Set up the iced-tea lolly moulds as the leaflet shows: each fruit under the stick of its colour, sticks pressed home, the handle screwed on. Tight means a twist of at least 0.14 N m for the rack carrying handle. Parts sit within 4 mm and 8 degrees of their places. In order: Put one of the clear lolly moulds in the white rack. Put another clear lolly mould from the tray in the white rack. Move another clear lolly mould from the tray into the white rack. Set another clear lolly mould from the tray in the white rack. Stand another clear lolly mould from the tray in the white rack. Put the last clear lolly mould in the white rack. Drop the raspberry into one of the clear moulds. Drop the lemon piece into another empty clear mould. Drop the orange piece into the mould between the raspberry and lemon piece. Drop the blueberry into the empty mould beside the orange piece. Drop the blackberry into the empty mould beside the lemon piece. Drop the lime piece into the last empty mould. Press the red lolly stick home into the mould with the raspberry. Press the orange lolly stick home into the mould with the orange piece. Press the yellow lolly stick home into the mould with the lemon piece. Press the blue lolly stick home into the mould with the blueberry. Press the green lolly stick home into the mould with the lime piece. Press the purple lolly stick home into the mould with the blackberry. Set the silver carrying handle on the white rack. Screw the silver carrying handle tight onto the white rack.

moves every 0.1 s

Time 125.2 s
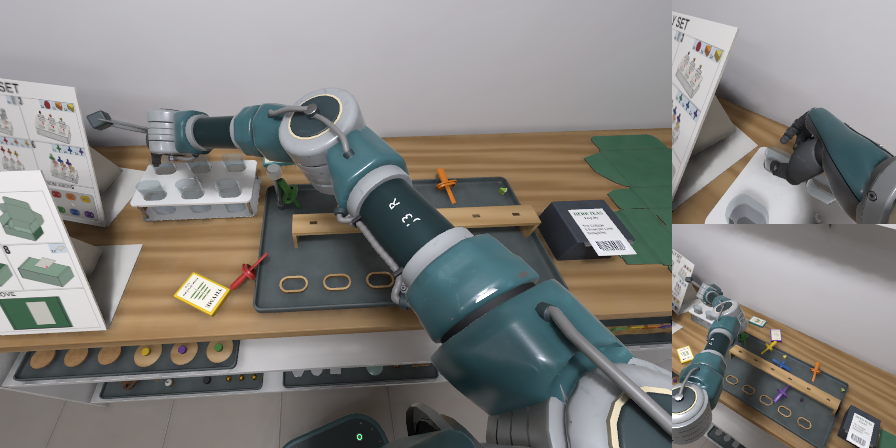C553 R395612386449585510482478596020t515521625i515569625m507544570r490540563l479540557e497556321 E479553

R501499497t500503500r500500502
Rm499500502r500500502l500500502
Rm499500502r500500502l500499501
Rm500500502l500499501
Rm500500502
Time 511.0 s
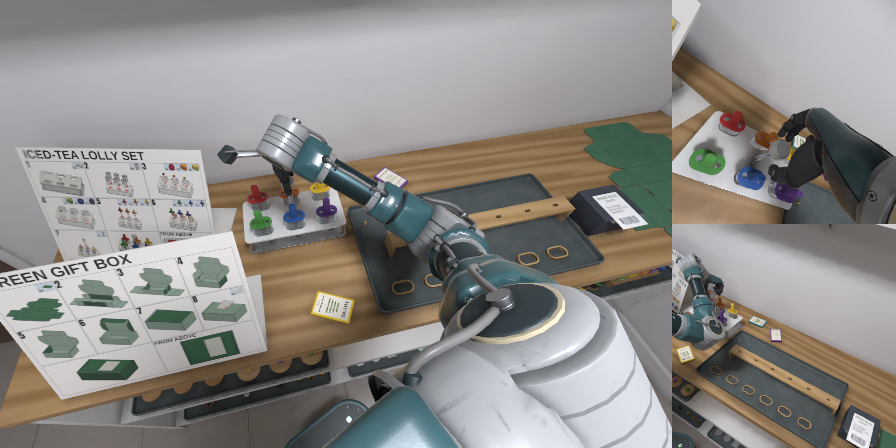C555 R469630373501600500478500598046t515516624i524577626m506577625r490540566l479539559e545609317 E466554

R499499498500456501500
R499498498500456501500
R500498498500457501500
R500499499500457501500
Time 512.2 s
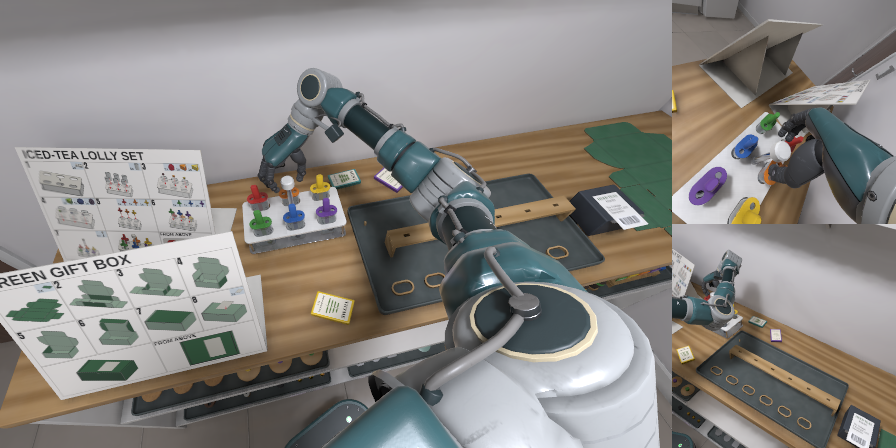C555 R469630372500600500414500449046t516516624i524577626m506577625r490540566l479539559e544593328 E466554

R500499498500458500500
R500499498500465500500
R500499498500475499500
R501499498500486499500
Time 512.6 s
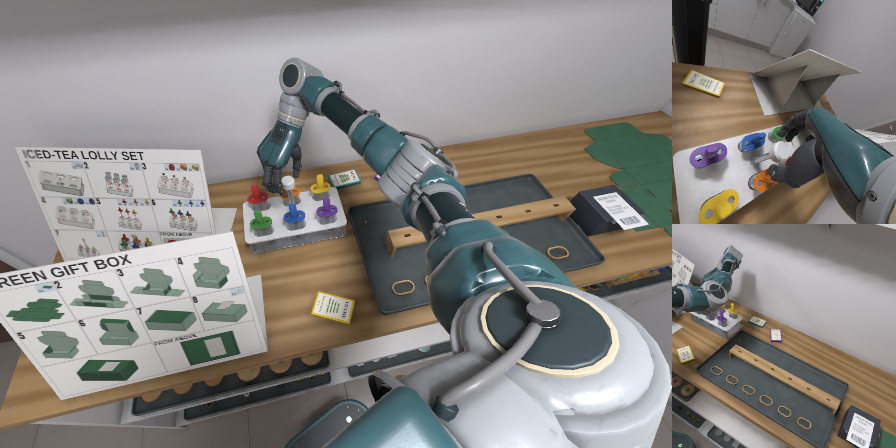C555 R469630372499600499445499417046t515516624i524577626m506577625r490540566l479539559e531587332 E466554

hold
hold
hold
Rt499503500i500497500m500497500
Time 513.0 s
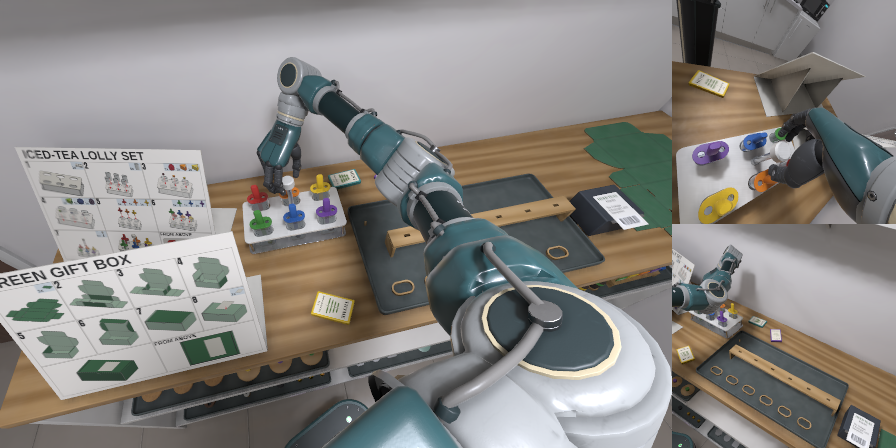C555 R470630372500600499447499415046t515516624i524577626m506577625r490540566l479539559e529586332 E466554

Rt499505500i500495500m500495500
Rt500505500i500494500m500495500
Rt500504500i500494500m500495500
Rt500504500i500494500m500495500
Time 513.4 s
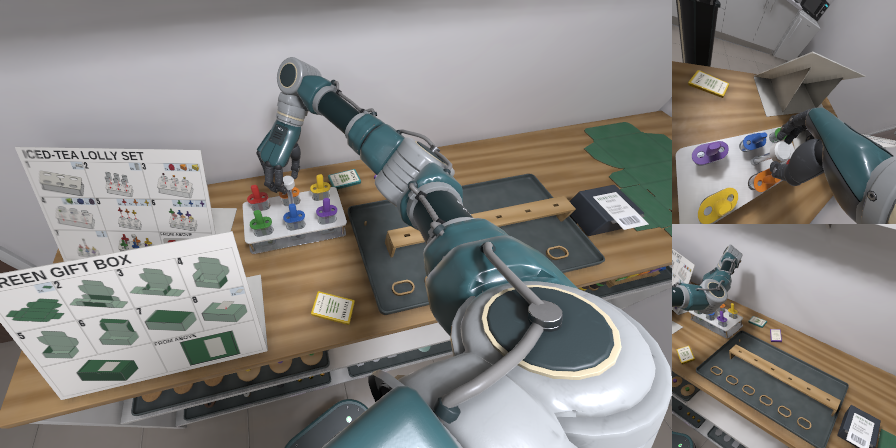C555 R469630372500600499446499416034t515522624i524570626m506571625r490540566l479539559e529586332 E466554

Ri500494500m500495500
Rt500504500i500494500m500495500
Rt500504500i500494500m500495500
Rt500499500i500499500m500497500
Rt500504499i499497499m500498499
Rt501510498i499495498m500496498r500500497l500500498
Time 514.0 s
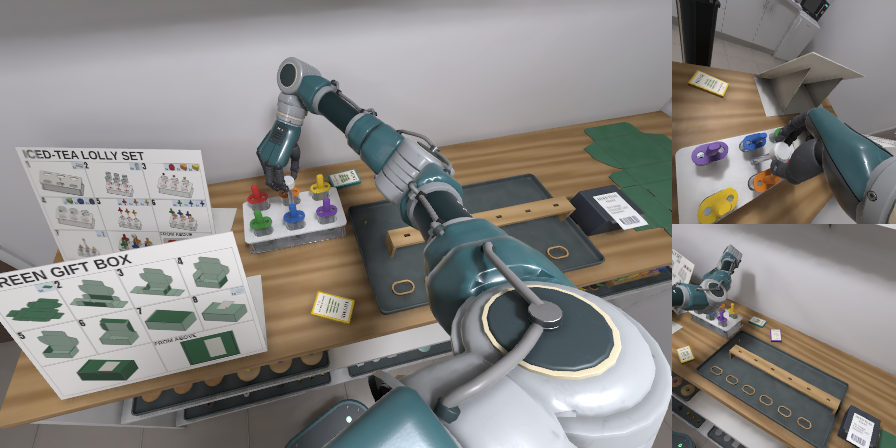C555 R469630372500600499446499416027t515523624i524564626m506566626r490540566l479539559e529586332 E466554

Rt501514497i499493498m500495498
R500499498501501500500m500495498r500500497l501500497
R500499499501505500500t501513497i499493498m499493498r500500497
R500500499500510500500l501501498
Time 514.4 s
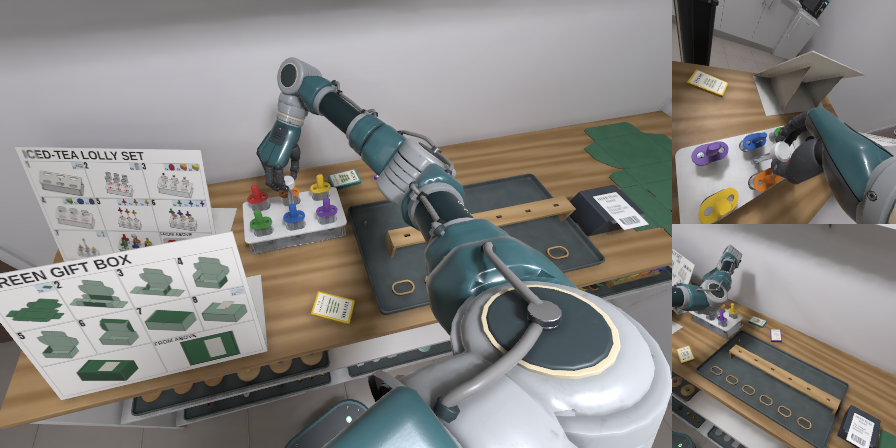C555 R470630372500600500444500417025t515525624i524564626m506566625r490540562l479539556e530587332 E466554

R499500499500516500500r500500497l500500498
R499501499500521500500l500500498
R500501498500524500500i499492498r500501497l500500498
R500501499500525500500
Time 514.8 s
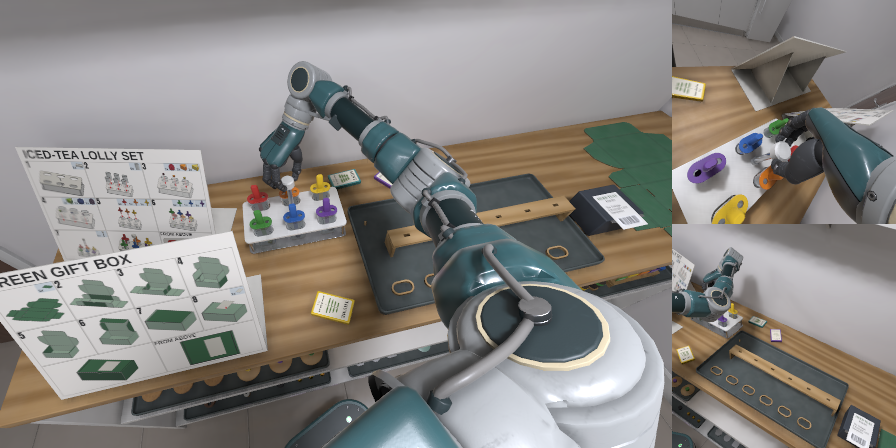C555 R469630372500600500424500435024t515525624i524564625m506565625r490541559l479539554e537590330 E466554

R500501499500525500500r500501498l500501498
R500502498501524500500
R501502498501519500500t502513497r500501498
R501501499500514500500
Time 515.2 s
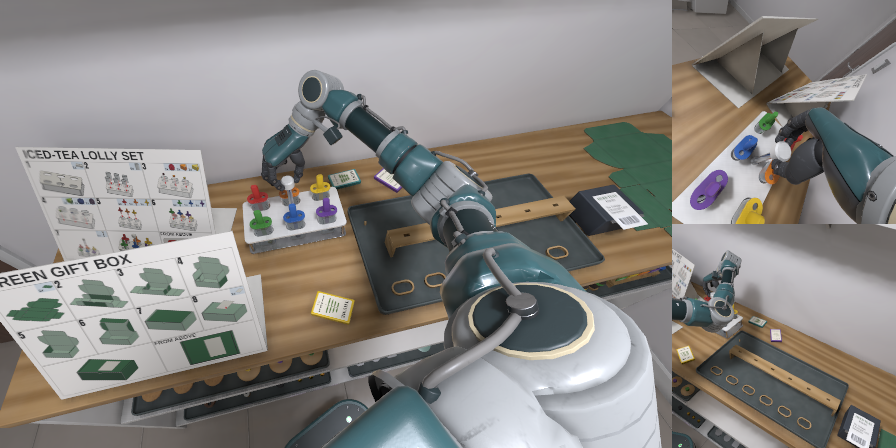C555 R469630372500600500407500463024t514525624i524563626m506565625r490542557l479540552e546594327 E466554

R500501499500508500500l500501499
hold
hold
R501501499500504500500
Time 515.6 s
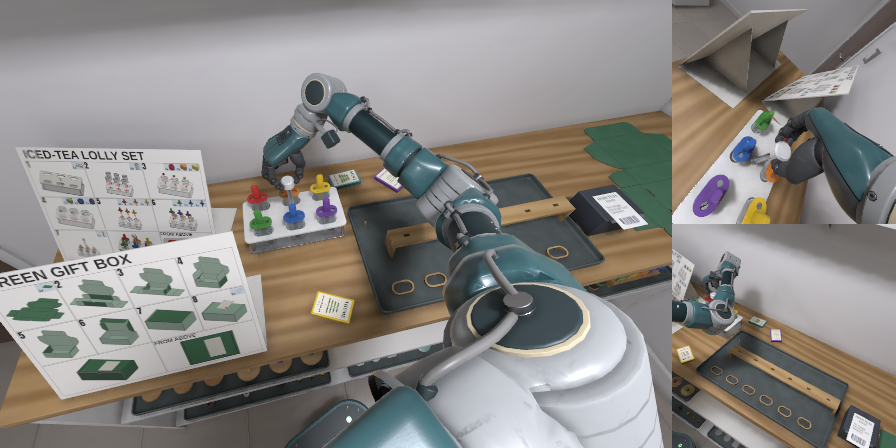C555 R469630372499600500405500470024t514525624i524563626m506565625r490542556l478541551e548595326 E466554

R500502499500508500500
R500502498500514500500
R500502498500518499500
R500501498500520499500
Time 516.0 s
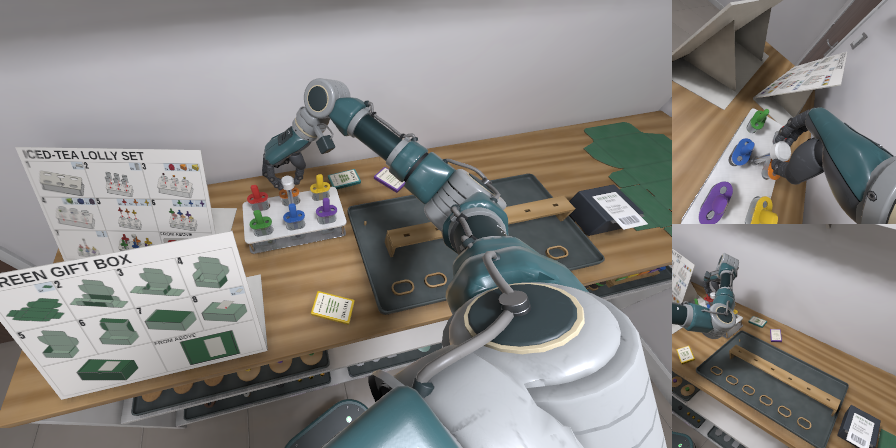C555 R469630373499600500401499488024t514525624i525563626m506565625r490542556l478541551e551596324 E466554

R500501499500519500500
R501501499500516500500e512500496
R501501499501512500500
R501501499501507499500
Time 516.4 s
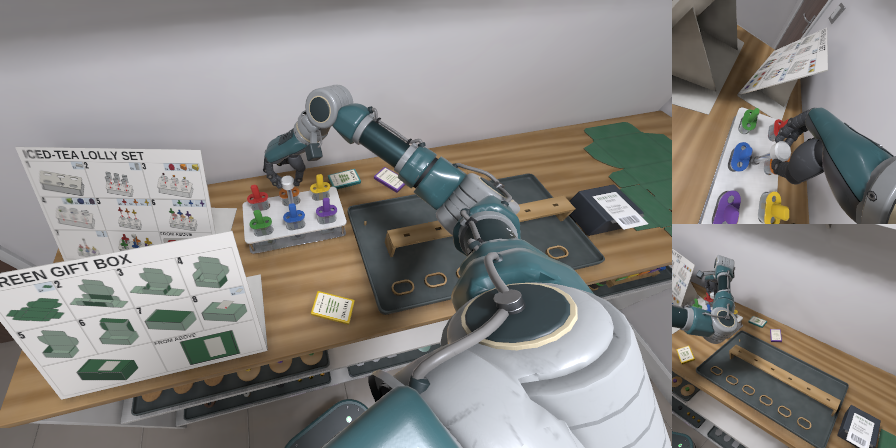C555 R469630373499600500401499511024t515525624i525563626m506565626r490542556l478541551e556596323 E466554

hold
hold
R501501498500503500500
R501501498500507500500
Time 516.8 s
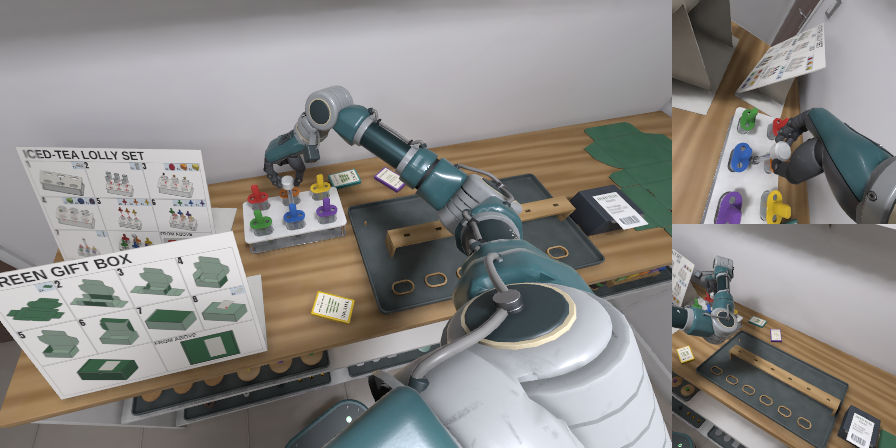C555 R469630373499600500401499515024t514525624i525563626m506565626r490542556l478541551e557596322 E466554

R501501498500512500500
R501501498500516499500
R501501498500518499500
R501501498500517500500
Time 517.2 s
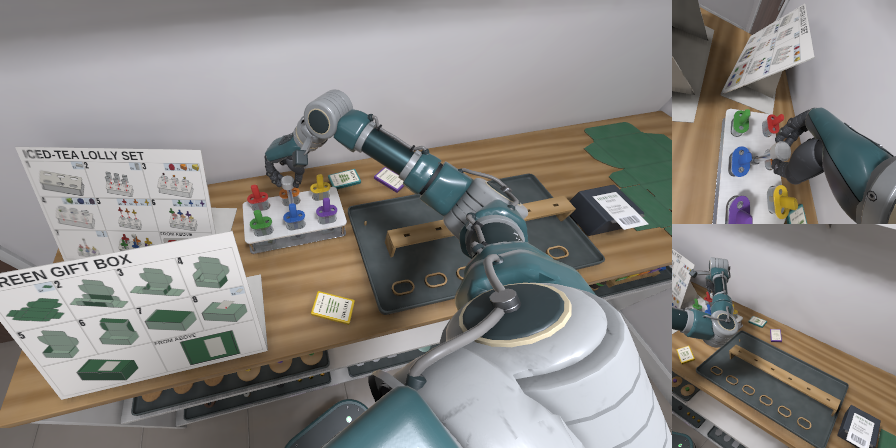C555 R469630373500600500406499535024t514526624i525563626m506565626r490542556l478541551e559597321 E466554

R501501498500514500500t504513497i498492497m501493497r499501500
R501501498500510499500
R500501498500506499500
hold
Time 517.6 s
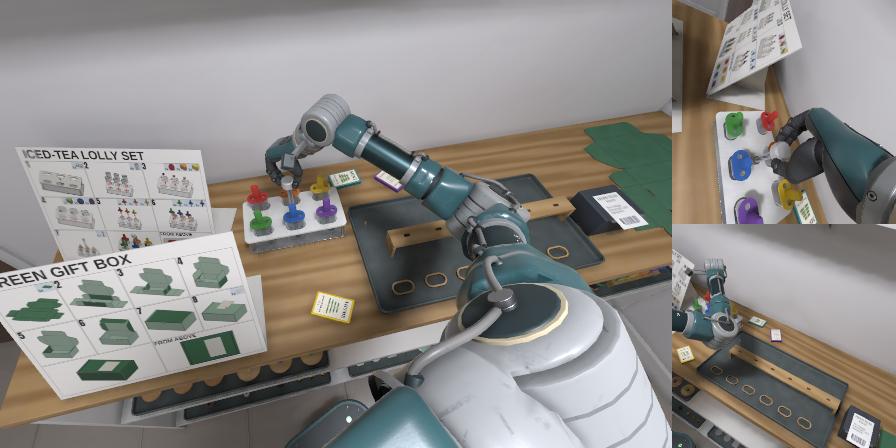C555 R469630373499600500413499549024t515526624i524564625m507565625r490543556l478541551e560598320 E466554

hold
R500501498500503499500
R500501498500508499500
R500501498500512500500
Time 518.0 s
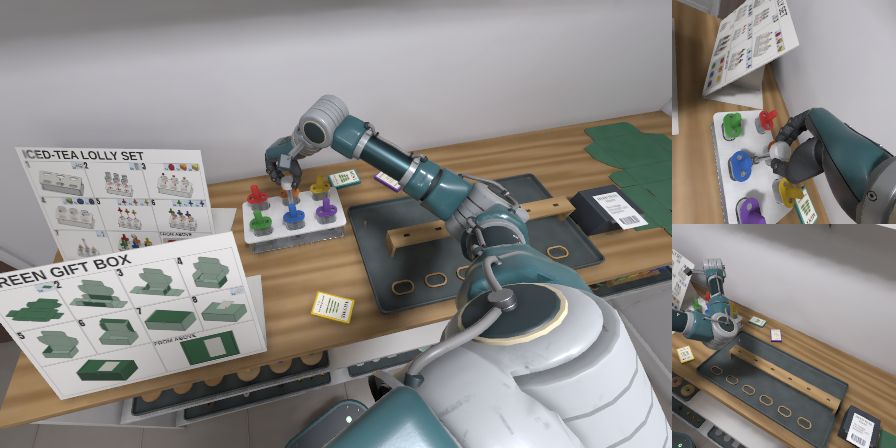C555 R469630373500600500416500554024t516526624i524564625m507565625r490543556l478541551e559599320 E466554

R500501498500516500500
R501501497500517500500
R501501497500517499500
R501501497500514499500
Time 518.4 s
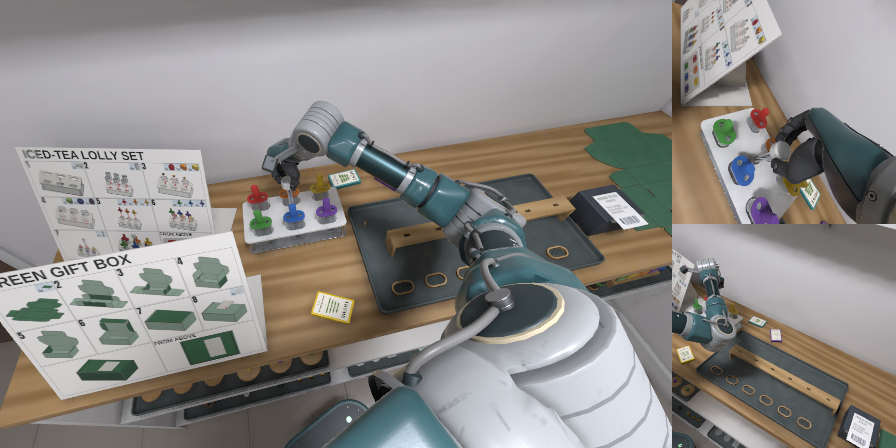C555 R469630373499600500430499572024t516526624i524564625m507566625r489543556l478541551e558601318 E466554

R501501497500511499500t501512498i498490498
R501501498500506500500
hold
hold
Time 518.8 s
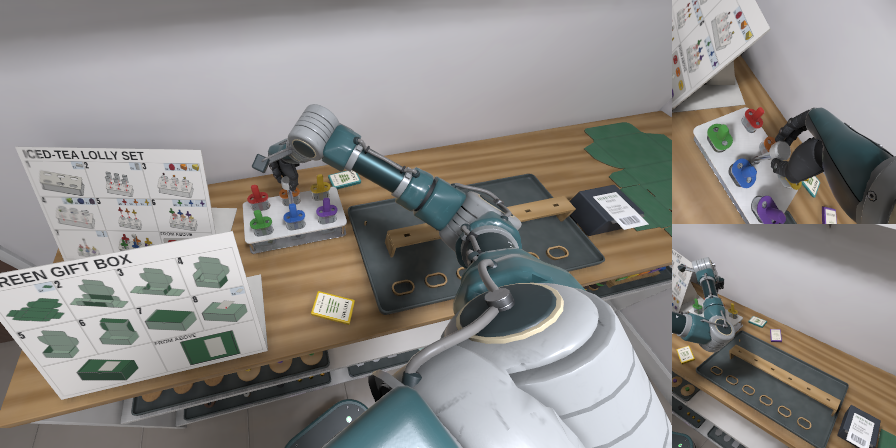C555 R469630373499600500438499578024t515526624i525564626m507566625r489543556l478541551e558602318 E466554

hold
R500502498500504499500
R500502497500508499500
R500502497500512499500
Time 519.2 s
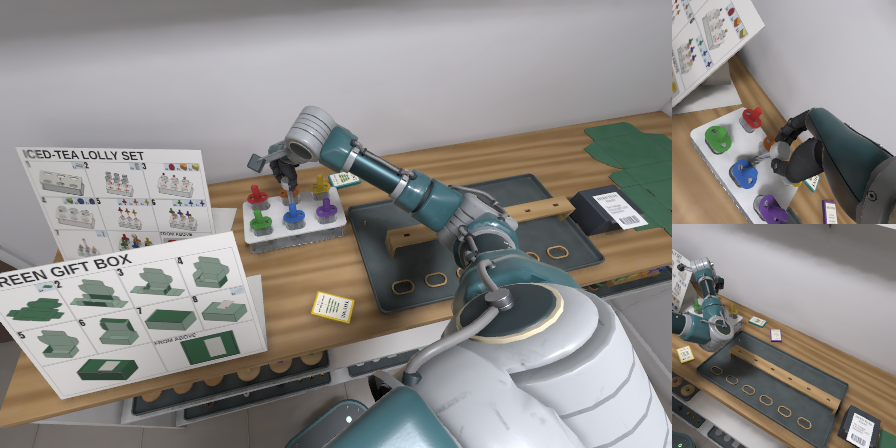C555 R469630373499600501444499583024t515526624i525564626m507566625r489543556l478541551e556603318 E466554

R500502498500515499500
R500502498500517499500
R500501497500517500500
R501501497500515500500
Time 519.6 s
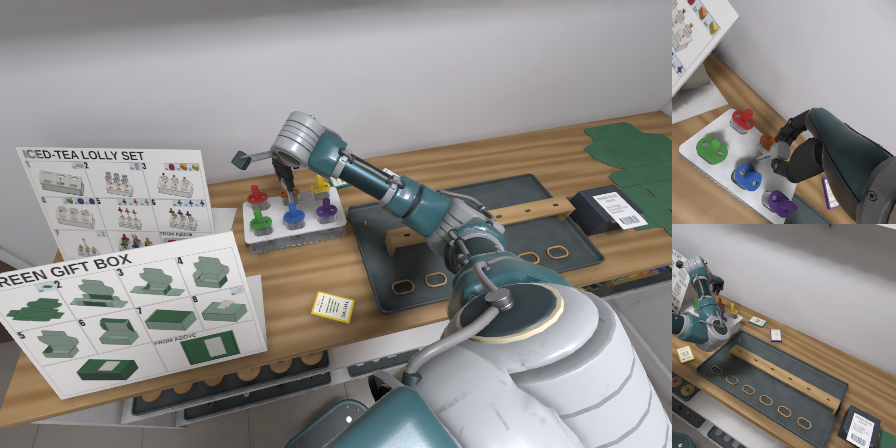C555 R469630373499600501464499593024t515526625i524564626m507566625r489543556l478541551e552605317 E466554

R501502497499511499500
R500502497499506499500
R500501497500502499500t503512497
hold
